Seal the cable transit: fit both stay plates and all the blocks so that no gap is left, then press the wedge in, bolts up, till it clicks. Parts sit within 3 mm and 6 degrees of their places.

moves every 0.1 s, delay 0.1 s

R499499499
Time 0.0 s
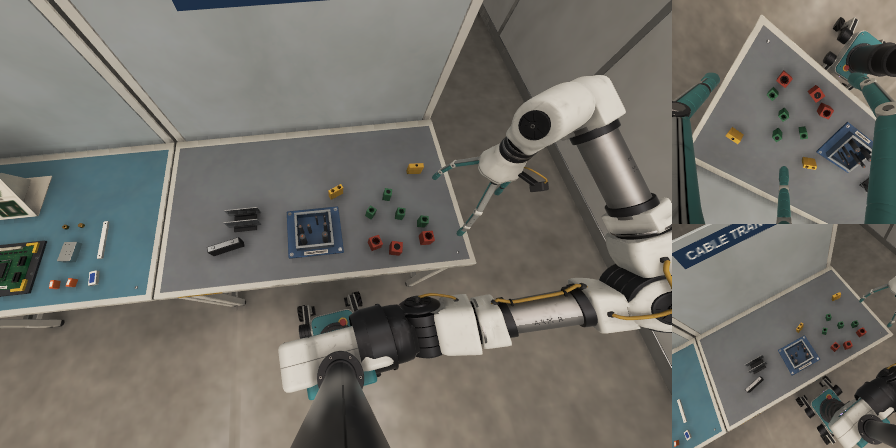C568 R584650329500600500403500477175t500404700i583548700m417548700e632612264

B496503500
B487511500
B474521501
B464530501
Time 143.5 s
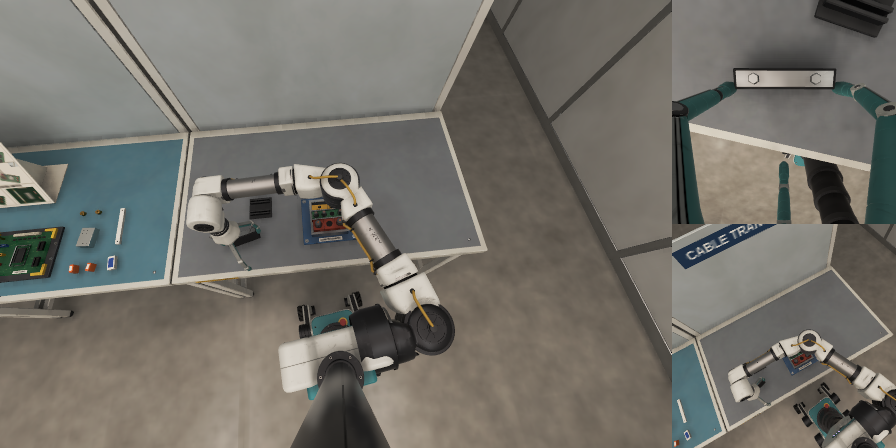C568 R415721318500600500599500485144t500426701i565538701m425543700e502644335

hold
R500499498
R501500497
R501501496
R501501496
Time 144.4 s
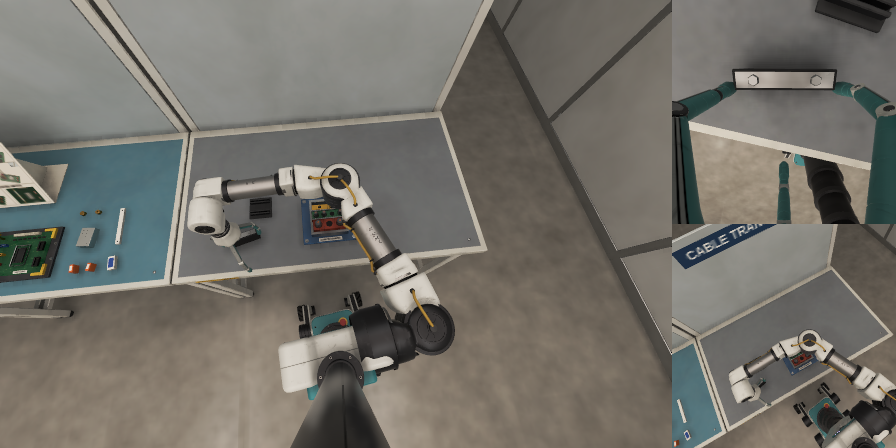C568 R415722317500600500599500485144t500426701i565538701m425543700e502645336

hold
Rt500498500i503502500
Rt500499501
Rt500500501
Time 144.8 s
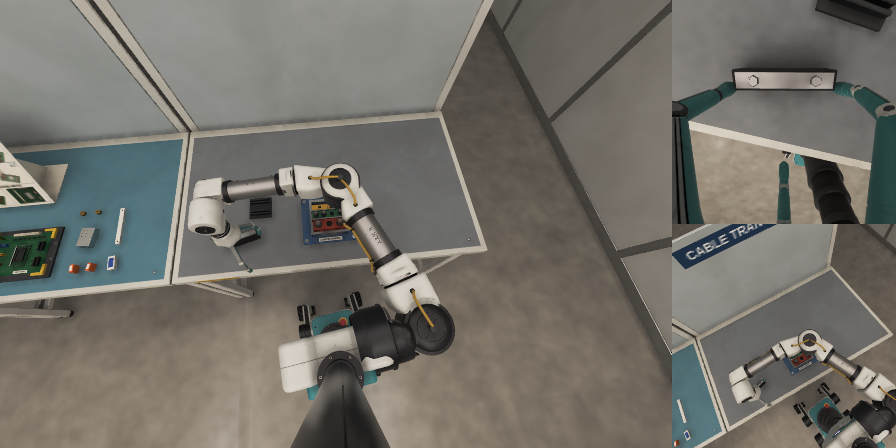C568 R415722317500600500599500486146t500424701i566539701m425543700e502645336

Rt500499501i503501500
Rt500496500i503501500
Rt500495499i503501500
Rt500493499i504502500
Rt500493499i505503499
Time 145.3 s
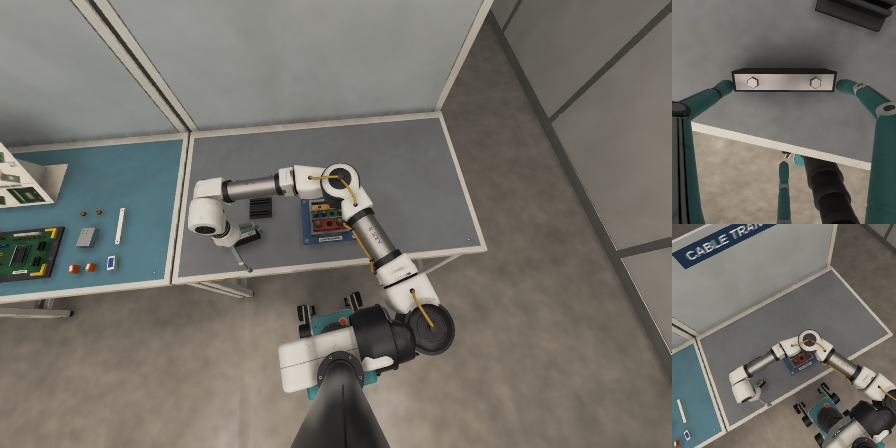C568 R415722317500600500599500485152t500420701i571541701m425543700e502645336

hold
Rt500497499
Ri501500499
hold
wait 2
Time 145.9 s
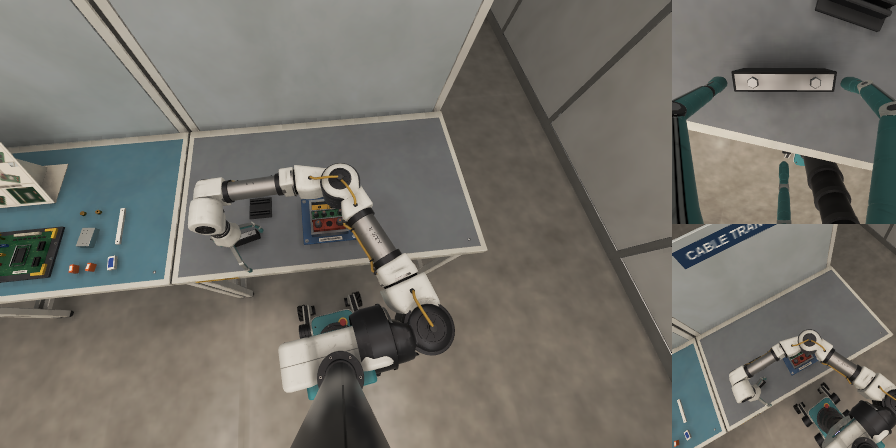C568 R415722317500600500599500485160t500413700i575544699m425543700e502645336

R499495499
R499489499
R499481499
R500476499
R500476498
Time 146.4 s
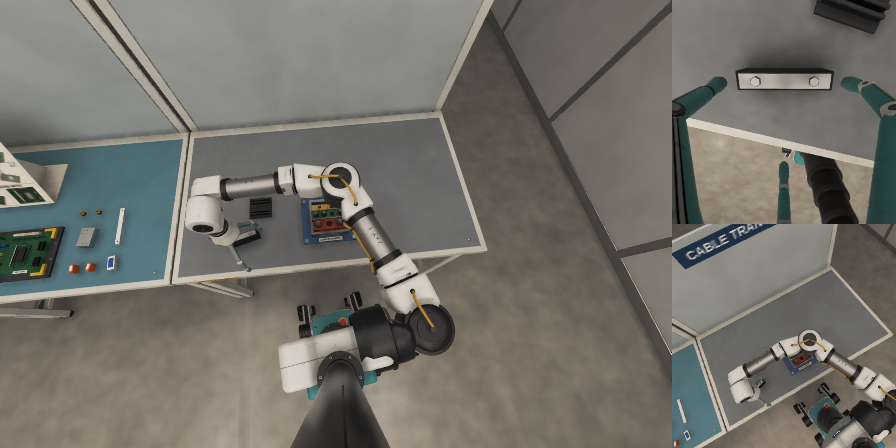C568 R415717317500600500599500485160t500413700i575544699m425543700e502642335

R500480499
R500487499
hold
hold
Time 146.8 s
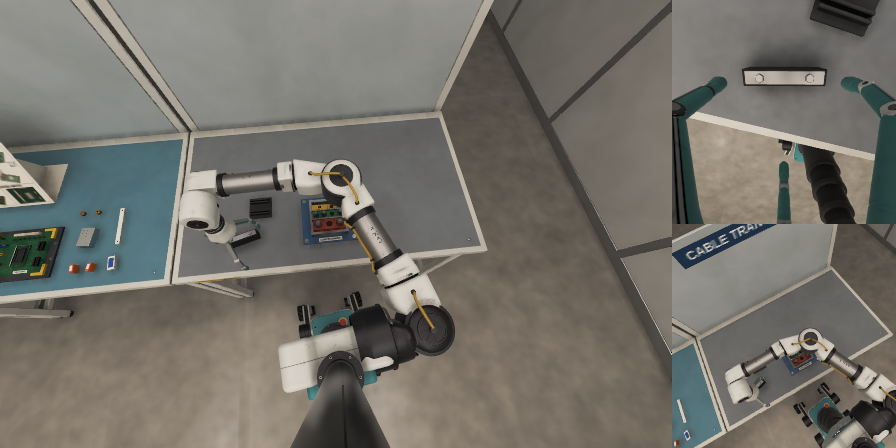C568 R415712317500600500599500485160t500413700i575544699m425543700e502640335

hold
hold
R499500500500494500500t500505500i495497500m504497500
R499500501500488500500t500510500i490494500m509495500
R498500503500479500500t500511500i490494500m510494500
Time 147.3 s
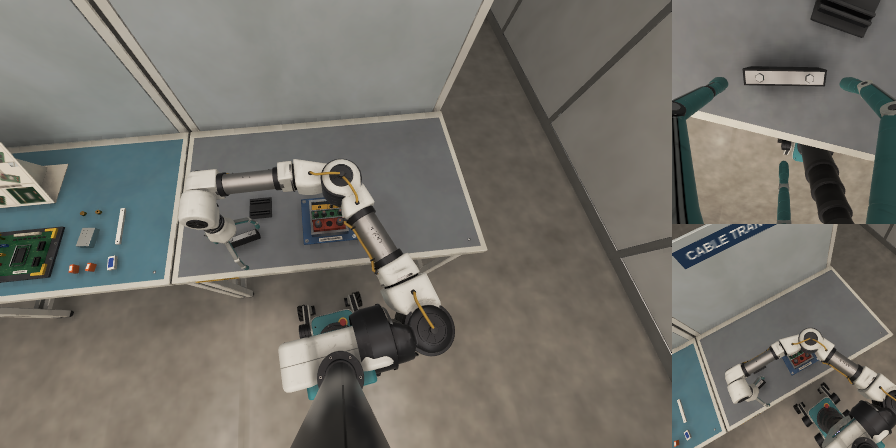C568 R415712317500600500600500491149t500418700i570540699m430540700e502640335

R498500505500472500500t500511500i490494500m510495500
R497500506500465500500t500511500i489494500m510494500
R497500507500461500500t500511500i489494500m510494500
R497500507500459500500t500511500i489494500m510494500
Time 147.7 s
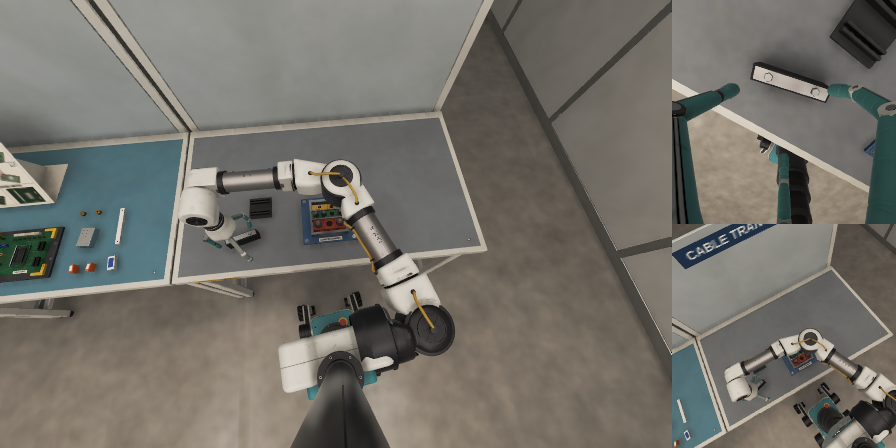C568 R414713319500600500596500527119t500433700i556533699m443533700e502641335

R497500508500458500500t500511500i489494500m510494500
R496500508500458500500t500511500i489494500m510494500
R496500508500457500500t500511500i490494500m510494500
R496500507500457500500t500511500i490494500m510494500
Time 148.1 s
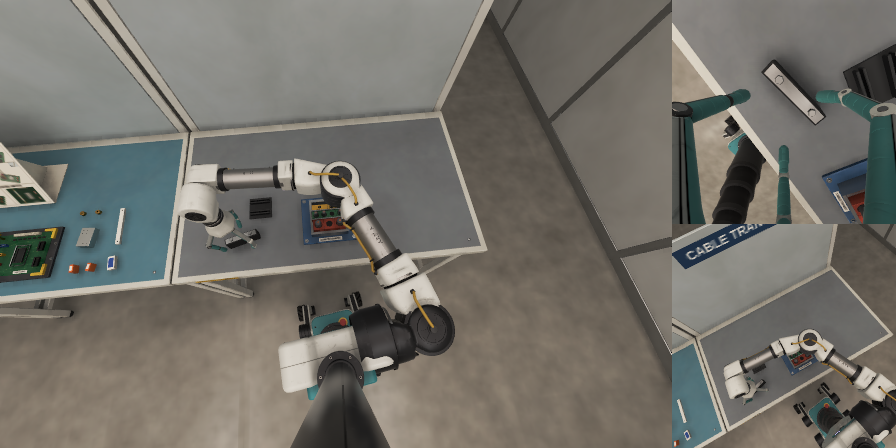C568 R413713322500600500572500569089t500448700i543525699m455525700e501642335

R497500508501457500500t500512500i490494500m511494500
R497500507500458500500t500512500i490494500m511494500
R497500508500458500500t500512500i492495500m510495500
R496500508500458500500t500508498i490494498m510495498
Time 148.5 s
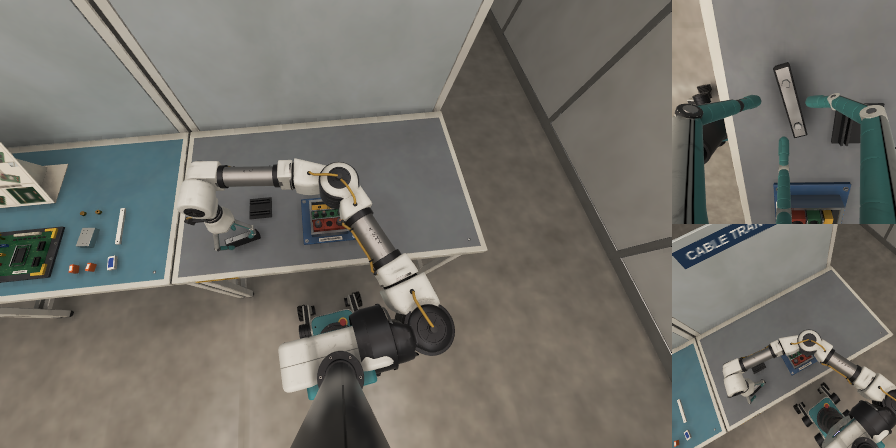C568 R412713325500600500530500595060t500463700i531518699m469518700e501643335

R497500508500458500500t500502500i499499500m501499500
R497500507500460500500t500506499i494497499m506496499
R497500506500464500500t500514497i485492496m515491496
R498500505500470500500t500501500i501501500m499500500
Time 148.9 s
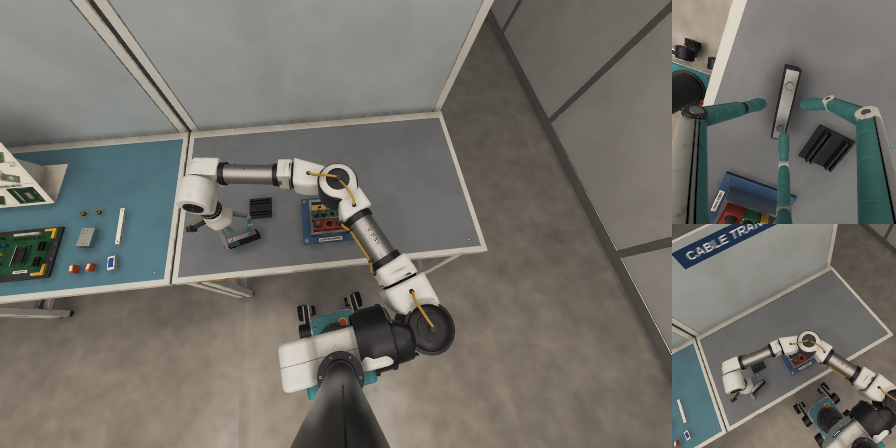C568 R411713328500600500484500599039t500473698i522513698m478513698e500643334

R498499504500478500500i506503502
R499499502500486500500t500491502m490506503
Ri504502501
hold
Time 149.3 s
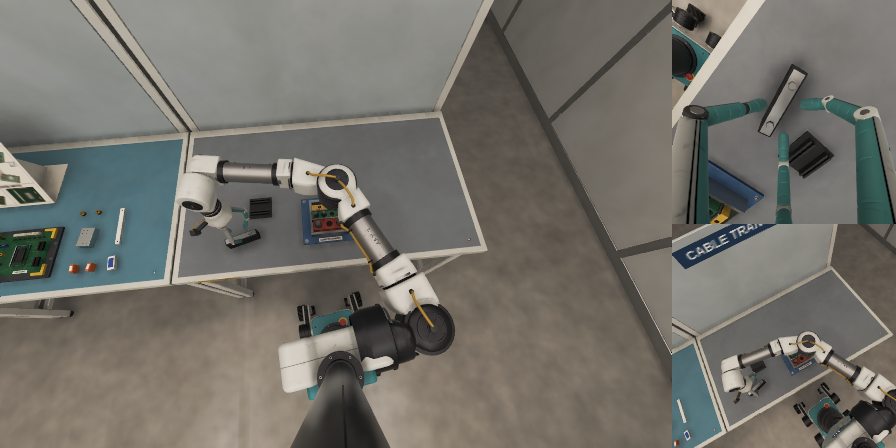C568 R411714329501600500464501593051t500468699i527516699m472516699e500644334

hold
hold
R500507498
R500514497501500501500
R500519497
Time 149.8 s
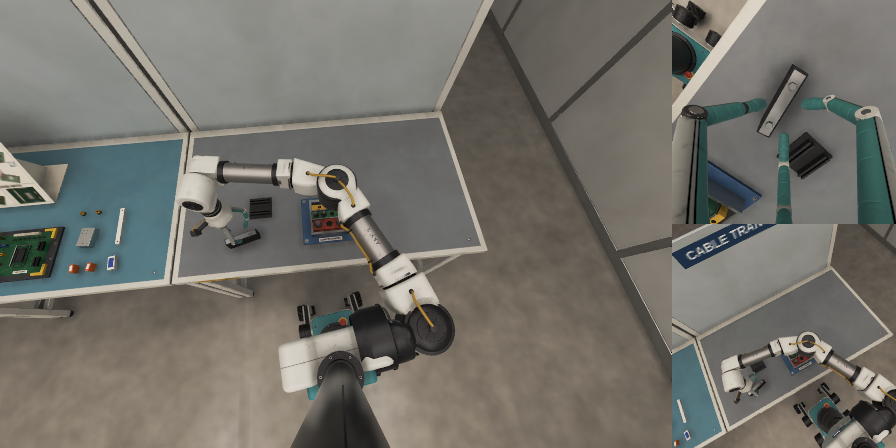C568 R411716329500600500464500593052t500467699i528516699m472516700e500645334

R500519498
R500515499
R500511499
R499506499
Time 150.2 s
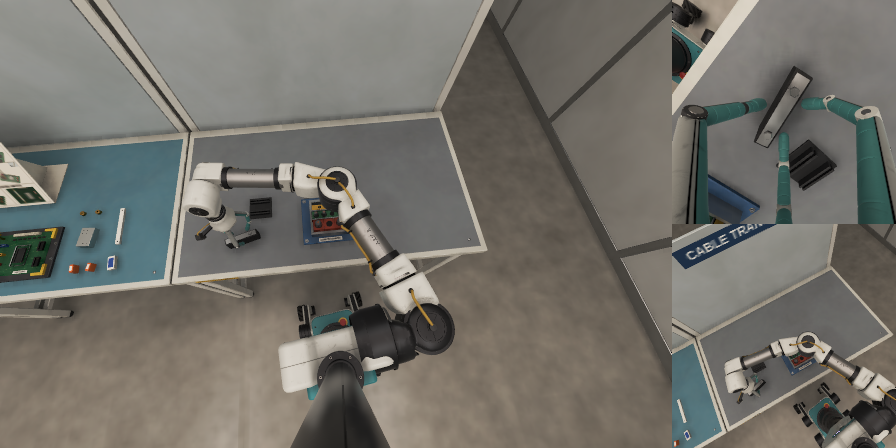C568 R411721329500600500464500593052t500467699i528516699m472516700e500648334

hold
hold
R500499499
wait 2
Rt500505500i495497500m505497500
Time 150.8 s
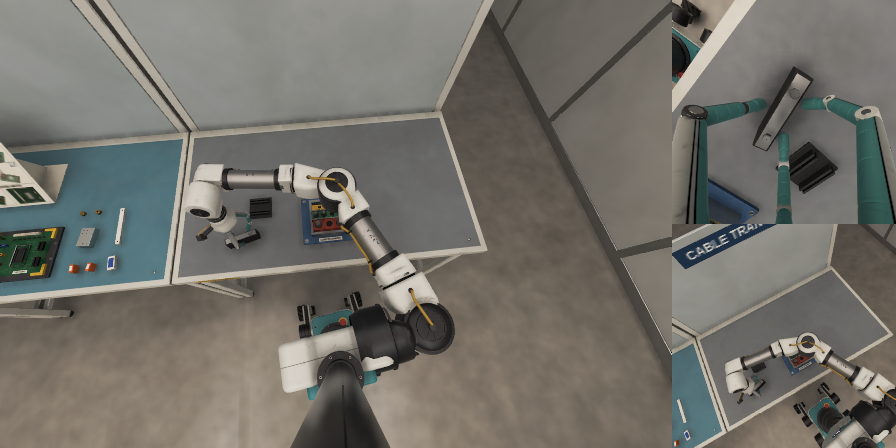C568 R411722329500600500464500593052t500467699i528516699m472516700e500648334

Rt500511500i490494500m510494500
Rt500511500i490494500m511494500
Rt500501500i498499500m502499500
Rt500504499i494496498m506496498
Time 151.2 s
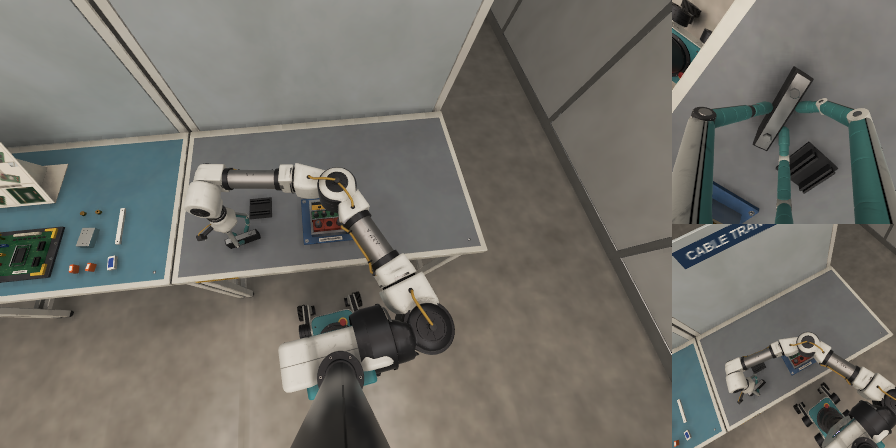C568 R411722329500600500464500593033t500476700i520512700m481512700e500648334

Rt500507498i492495497m507495497
Rt500508498i491495497m509494497
Ri495496498m506495498
R500498499t500508498i497495499m504495499
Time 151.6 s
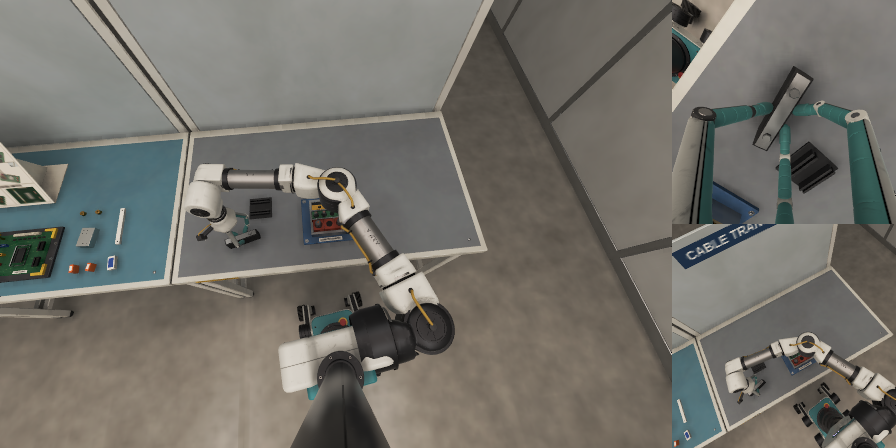C568 R411722329500600500464500593026t500478699i515511698m485511698e500648334

R500497499i498495499
R500494499m503494499
R500489499
R500480499t500507498i499494499m502494498
R500470498
R501459499
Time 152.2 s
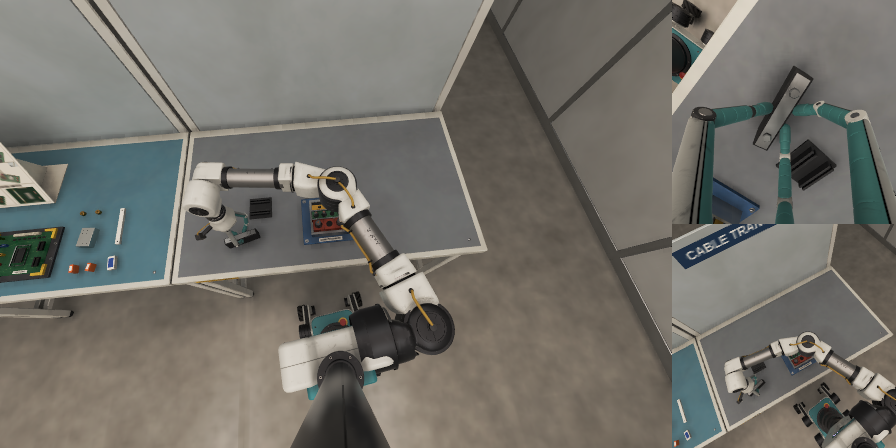C568 R411718329500600500464499593026t500477699i515510698m485510698e500645334

R504450500500502500500
R514449505500503500500
R530456512500505500500m501494499
R545468518500505499500
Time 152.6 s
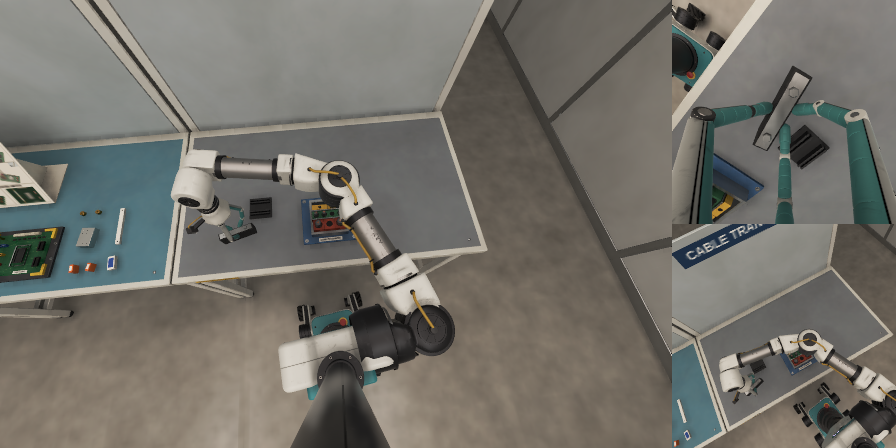C568 R413703330499600501466499594026t500477699i515509698m486510698e504637336

R555481524500506499500
R560491525499506499500
R561496525499506500500i500495499m500494499
R561498525499505500500
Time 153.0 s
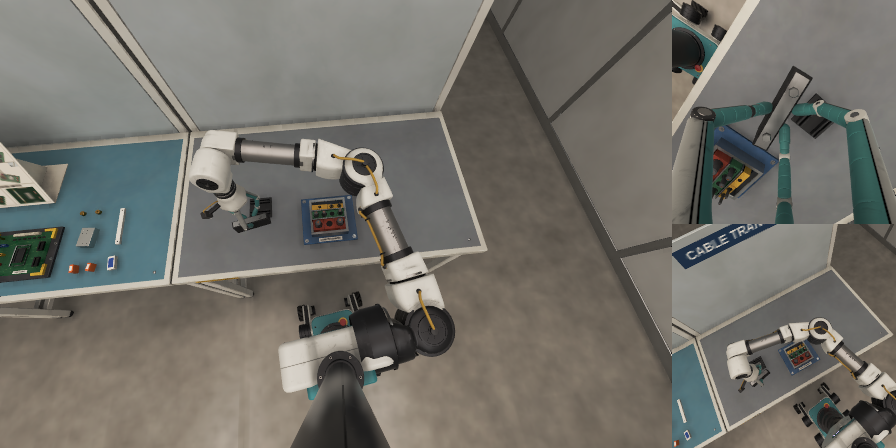C568 R431697338500600501472499596026t500477699i515509698m485510698e523635342

R561498525500505499500
R561499525500505499500
R560499525500506499500
R560499526500506499500
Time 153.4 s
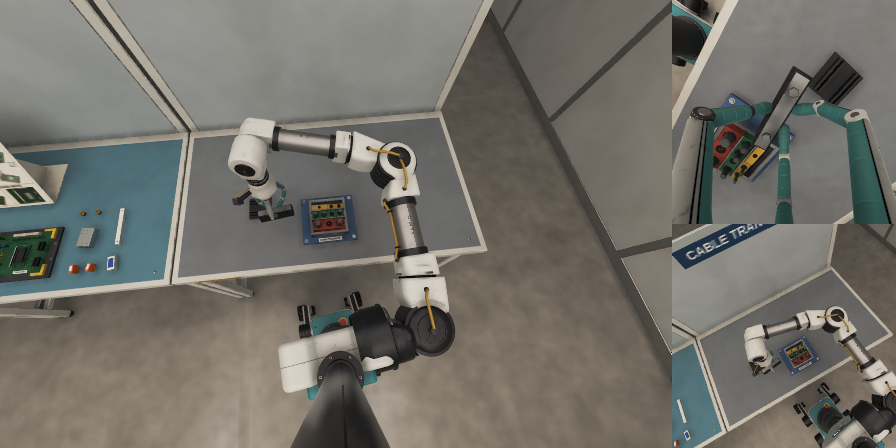C568 R451697347499600501478499598026t500477699i515509698m485509698e543637346

R560498526500506499500e556503499
R559498525500505499500e556502496
R557498524500505499500e552502494
R551500521500505500500e546504493
